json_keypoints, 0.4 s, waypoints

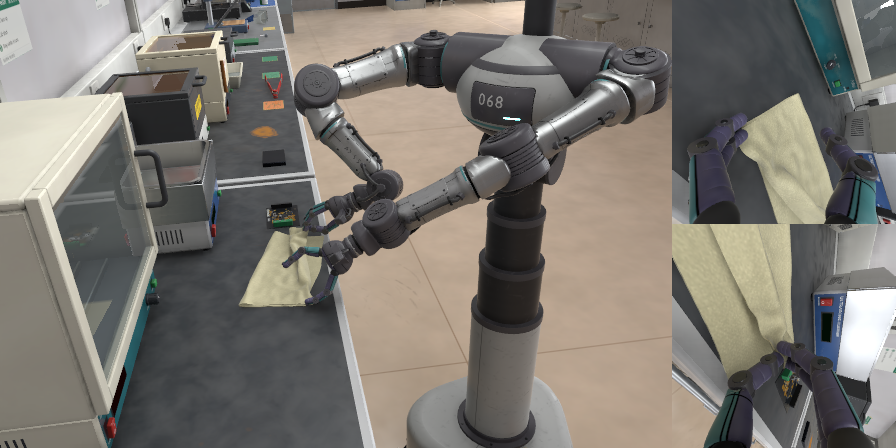R 300 -296 37, 48 -73 -48, 26 -40 88, 0, tips 0 -3 96, 8 0 97, -8 3 97. L 458 -177 38, 64 -58 -50, -8 -70 71, 60, tips 0 36 96, 8 -35 97, -8 -35 97. Camera 1039 396 569, -68 -57 -47, -62 78 -6
{"right": {"points": [241.8, -207.5, 93.8, 297.4, -291.6, 27.9, 302.7, -299.5, 45.5], "thumb": [0.0, -3.4, 96.4], "index": [7.6, -0.2, 96.6], "middle": [-7.6, 2.7, 97.1]}, "left": {"points": [380.8, -108.0, 98.1, 454.8, -205.5, 66.2, 461.1, -149.5, 9.7], "thumb": [0.0, 36.0, 96.2], "index": [7.6, -35.0, 96.7], "middle": [-7.6, -35.1, 96.8]}}

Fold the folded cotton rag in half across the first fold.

{"right": {"points": [231.6, -200.3, 84.7, 288.4, -285.4, 21.2, 293.6, -293.1, 39.4], "thumb": [0.0, 8.1, 90.3], "index": [7.6, -8.9, 92.9], "middle": [-7.6, -5.8, 93.0]}, "left": {"points": [380.9, -108.0, 98.3, 455.0, -205.4, 66.4, 461.2, -149.5, 9.9], "thumb": [0.0, 36.2, 96.1], "index": [7.6, -35.3, 96.7], "middle": [-7.6, -35.3, 96.7]}}
